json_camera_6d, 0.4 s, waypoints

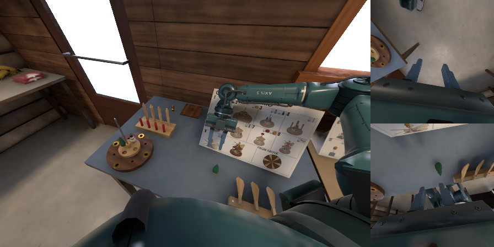R 120 87 501, -17 95 27, 94 24 -25, 34. L -536 147 228, 0 73 69, -88 33 -35, 50. Base. Head -17 43. Camera 548, 0 -73 -69
{"right": {"position": [0.120, 0.087, 0.501], "rotation": [0.300, -0.207, 0.931, 0.939, 0.238, -0.249], "gripper": 0.034}, "left": {"position": [-0.536, 0.147, 0.228], "rotation": [0.480, 0.602, -0.638, -0.877, 0.331, -0.348], "gripper": 0.050}, "base": [0.000, 0.000, 0.000], "head": [-0.300, 0.758]}

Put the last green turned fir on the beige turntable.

{"right": {"position": [0.133, 0.092, 0.500], "rotation": [0.381, -0.183, 0.906, 0.899, 0.301, -0.317], "gripper": 0.044}, "left": {"position": [-0.536, 0.147, 0.228], "rotation": [0.480, 0.602, -0.638, -0.877, 0.331, -0.348], "gripper": 0.050}, "base": [0.000, 0.000, 0.000], "head": [-0.302, 0.758]}
